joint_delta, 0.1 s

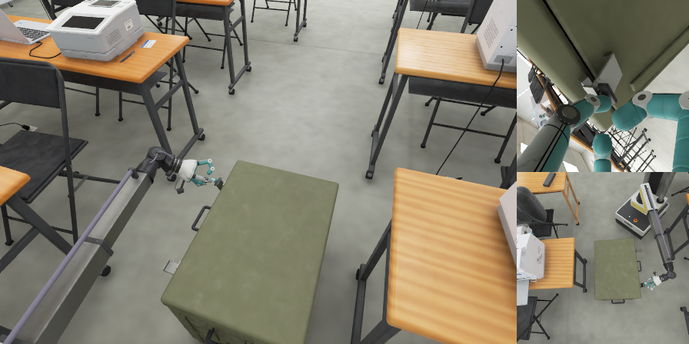R joints -51 251 255 -59 -81 -32, 833 632 456, 75 -42 -51, 23 89 -39, 11, tips 0 2 145, 17 9 109, -17 9 108. Torso joints 101. Camera 690 -160 1352, 27 62 -74, 90 -43 -4

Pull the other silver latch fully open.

R500500500519500562499t500498502i500500500m500500500
